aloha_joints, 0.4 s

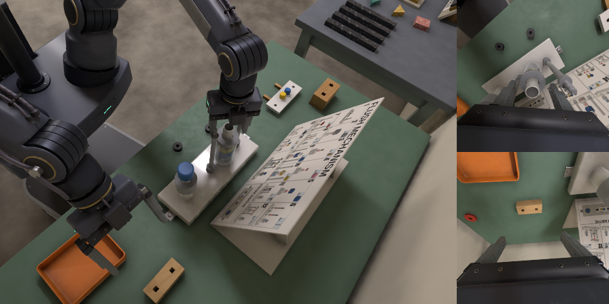R joints -31 20 -29 104 -34 29 34, 553 -228 184, 56 -8 -83, 15 99 0, 110. L joints -16 44 4 66 -22 78 -23, 564 97 165, 0 0 -100, 74 67 0, 67. Torso joints 405. Base. Camera 714 -297 758, -17 49 -86, 86 50 11
[-0.271, 0.765, 0.073, 1.158, -0.392, 1.354, -0.401, 0.61, -0.540, 0.352, -0.505, 1.813, -0.587, 0.500, 0.600, 1.00, 0.405, 0.000, 0.000, 0.000]

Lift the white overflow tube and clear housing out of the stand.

[-0.275, 0.761, 0.074, 1.144, -0.391, 1.373, -0.404, 0.25, -0.540, 0.353, -0.505, 1.813, -0.586, 0.500, 0.599, 1.00, 0.405, 0.000, 0.000, 0.000]
